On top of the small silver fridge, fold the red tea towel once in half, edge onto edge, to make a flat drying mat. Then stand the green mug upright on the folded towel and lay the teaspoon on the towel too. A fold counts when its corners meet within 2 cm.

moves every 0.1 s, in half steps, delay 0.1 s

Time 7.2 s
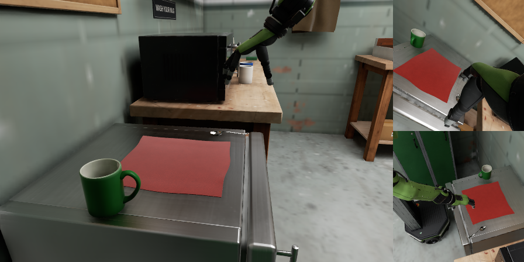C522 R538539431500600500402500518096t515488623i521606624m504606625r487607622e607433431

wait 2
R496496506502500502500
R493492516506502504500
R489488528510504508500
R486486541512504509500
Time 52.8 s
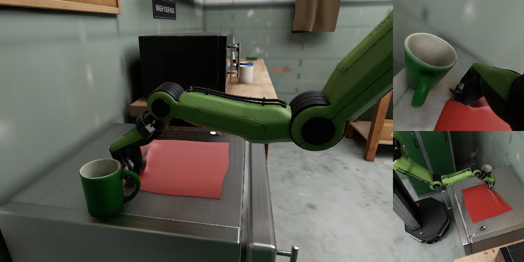C522 R461587385500600499406500535000t514535625i519549625m504551626r487547622e556544364

R504484498
R502480500
R504478500
R504478500
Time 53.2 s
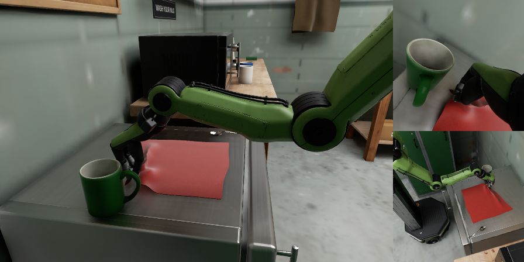C522 R462583385500600500406500535000t514535625i519549625m503551626r487547622e556544364

R506480500
R504486500
hold
hold
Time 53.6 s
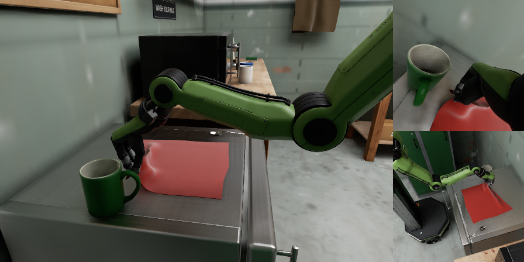C522 R463580385500600500406500535000t514535625i519549625m503551626r487547622e557544364

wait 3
R498492502500502500500
R498484506
R496476508500504500500
R496472510
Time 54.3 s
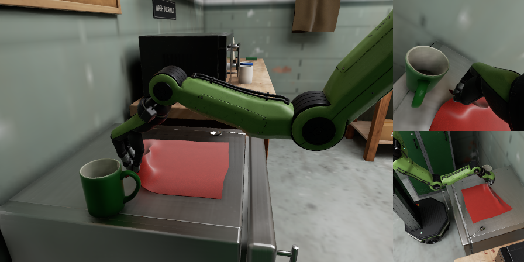C522 R463578386500600500407500536000t514535625i519549625m503551626r487547622e556543365

R497468512500504500500
R497468516500506500500
R495466518500506500500
R495466522500506500500
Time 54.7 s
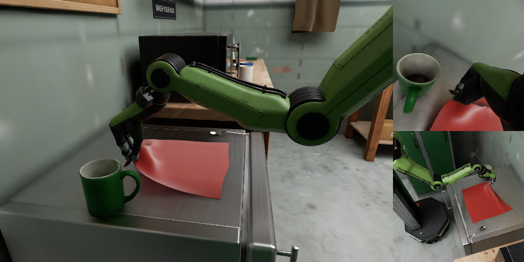C522 R462572388500600500408500539000t514535625i519549625m503551626r487547622e554542366

R495468524500508500500
R495470528500508500500
R495470528500508500500
R495474528500508500500
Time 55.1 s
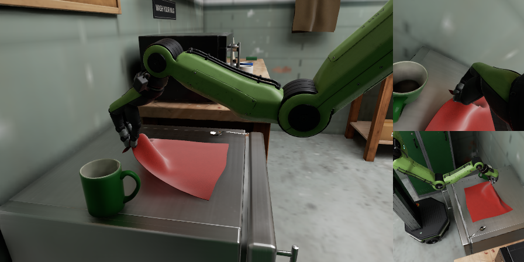C522 R461565394500600500410500544000t513535625i519549625m503551626r487547622e551539370

R495476528500508500500
R495480528500508500500
R497484526500508500500
R497488522500506500500
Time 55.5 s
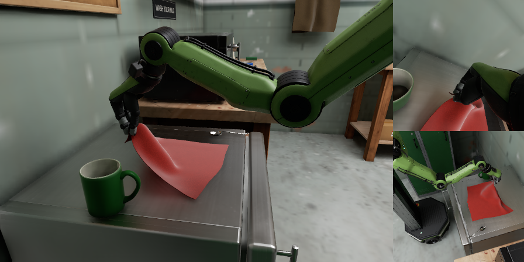C522 R460560399500600499413500549000t513535625i519549625m503551626r487547622e549535373

R499494514
hold
hold
R500500500500500500500
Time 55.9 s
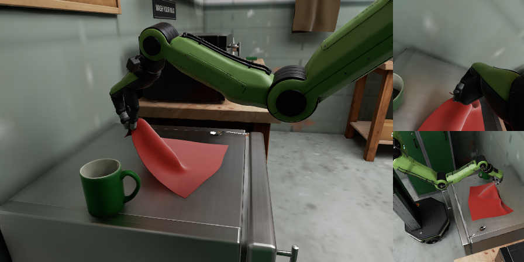C522 R459559402500600500414500552000t513535625i519549625m503551626r487547622e548534375

hold
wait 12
R499502512502502500500t504524491i500486494
R497504524504502502500t503521492i500488495m501494497
R497504534504504502500t503519493i500489495
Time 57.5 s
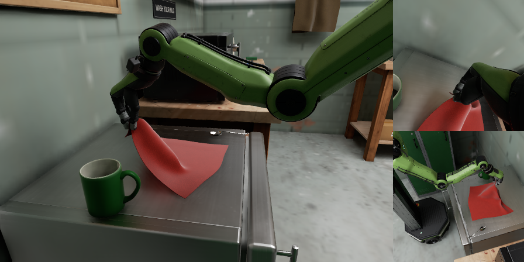C522 R459559405499600501415499553000t514535625i521549625m504551626r487547622e548533376

R498502538504504504500t502518494i499490496m501495498
R496500544506504504500t503517494
R498504546508504504500t502517495i498491497
R498504546508504506500t502516495
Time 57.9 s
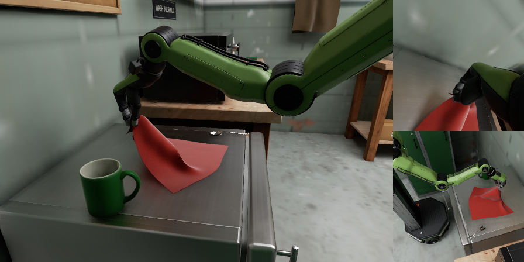C522 R458560413498600504416496555000t514535625i521548625m504551626r487547622e548532379

R500506546508504506500m500496498
R500508546508502506500
R500512546508502506500t502516495
R500514542508502506500
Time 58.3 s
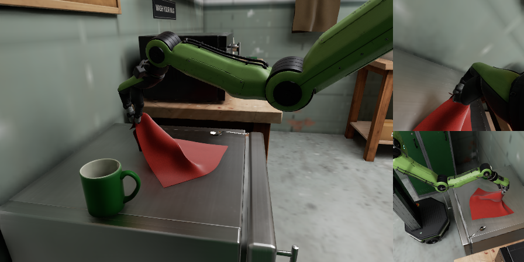C522 R458562424493599510418489556000t514534625i521548625m504551626r488547622e550530383

R500516538506502506500
R501514532506502506500
R501512526
R503508516504500502500
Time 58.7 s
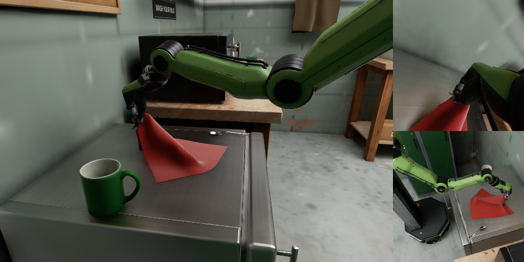C522 R457564431490599514419484556000t514534625i521548625m504551626r488547622e551530385

Ri500493497
hold
hold
hold
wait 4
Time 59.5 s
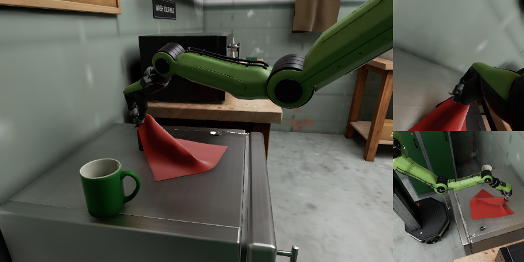C522 R458565432490598515419483556000t514534626i522547624m504551626r488547622e551530386

hold
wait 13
Rm500502500r500502500
hold
Rm501502500r500502500
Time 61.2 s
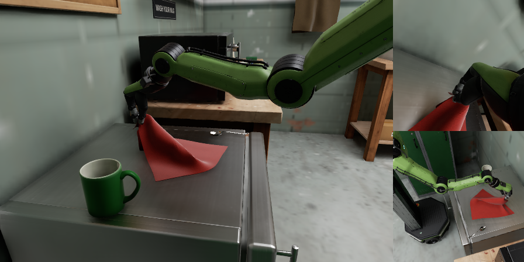C522 R458565432490598515419483556002t514534625i522546624m504554626r488548622e551530386

Rm501502500r500502500
Rm500502500r500502500
Rm500502500r500502500
Rm500502500r500502500
Rm500502500r500502500
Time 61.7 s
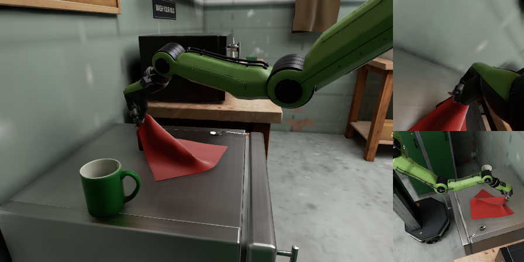C522 R458565432490598515419483556003t513534625i522546624m505557627r488551622e551530386

Rm500502500r500502500
Rm500502500r500502500
Rm500502500r500502500
Rm500502500r501502500
Rm500502500r501502500
Rm500502500r501502500
Rm500502500r501502500
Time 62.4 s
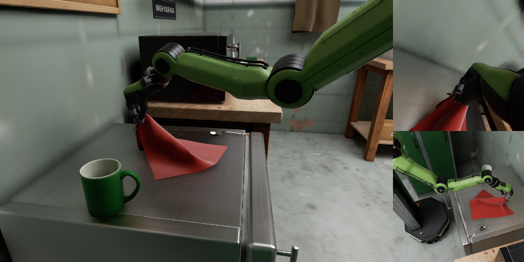C522 R458565432490598515419483556004t513535625i522546624m505561627r488555622e551530386

Rm500502500r501502500
Rm500502500r500502500
Rm500502500r500502500
Rm500502500r500502500
